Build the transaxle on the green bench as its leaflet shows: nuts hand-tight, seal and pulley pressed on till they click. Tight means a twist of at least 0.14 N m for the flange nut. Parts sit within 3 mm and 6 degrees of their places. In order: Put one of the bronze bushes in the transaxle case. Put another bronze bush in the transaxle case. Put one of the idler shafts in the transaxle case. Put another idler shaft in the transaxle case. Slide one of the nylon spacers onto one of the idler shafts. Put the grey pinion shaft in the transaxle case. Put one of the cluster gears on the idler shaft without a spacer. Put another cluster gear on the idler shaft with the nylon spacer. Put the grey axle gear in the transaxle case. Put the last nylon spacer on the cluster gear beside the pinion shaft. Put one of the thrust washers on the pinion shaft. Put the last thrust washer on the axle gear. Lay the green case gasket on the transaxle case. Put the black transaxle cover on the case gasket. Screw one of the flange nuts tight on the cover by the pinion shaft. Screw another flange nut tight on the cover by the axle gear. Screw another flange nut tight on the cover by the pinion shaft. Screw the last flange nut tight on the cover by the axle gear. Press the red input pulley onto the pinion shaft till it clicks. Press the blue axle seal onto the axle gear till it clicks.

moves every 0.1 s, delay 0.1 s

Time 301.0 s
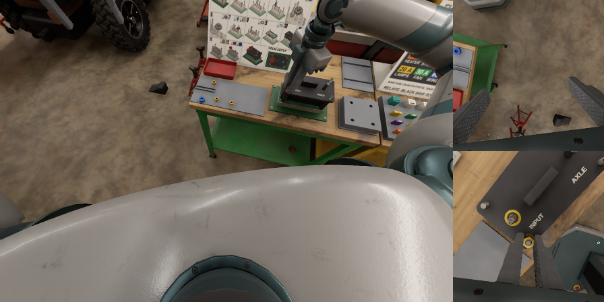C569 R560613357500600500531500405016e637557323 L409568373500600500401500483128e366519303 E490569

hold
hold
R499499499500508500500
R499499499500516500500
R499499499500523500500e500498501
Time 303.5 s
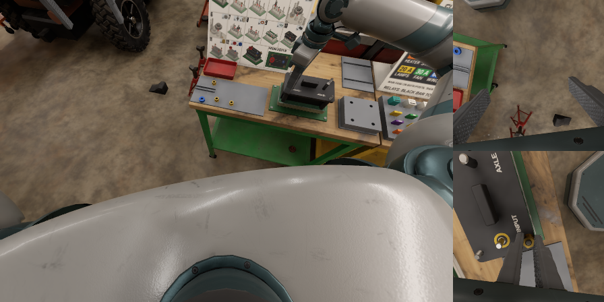C569 R560613357500600500435500424016e637557323 L409567373500600500401500483128e366519303 E490569

hold
hold
hold
R499499499500507500500
R499499500500513500500
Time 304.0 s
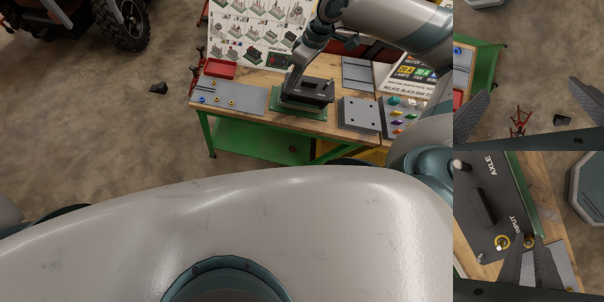C569 R560613357500600500432500427016e637557323 L409567374500600500401500483128e366519303 E490569

R499499500500519500500
R499499500500521500500e499498502
R499499500500522500500
R499499500500522500500
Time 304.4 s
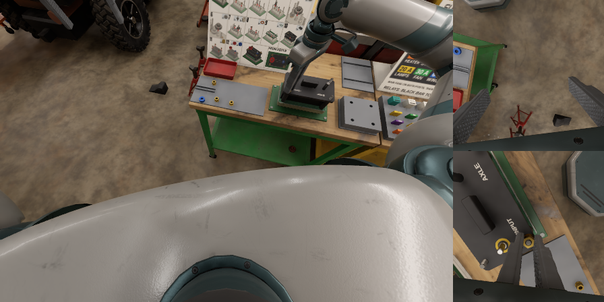C569 R560613357500600500420500440016e637557323 L409567374500600500401500483128e366519303 E490569

R499499500500522500500
R499499500500522500500
R499498500500522500500
R499498500500520500500
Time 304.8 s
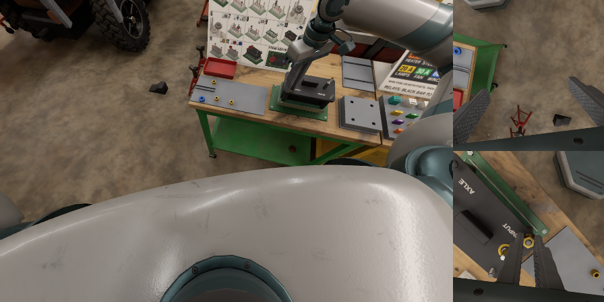C569 R560612357500600500408500461016e637556323 L409567374500600500401500483128e366518303 E490569

R499498500501515500500
hold
hold
hold
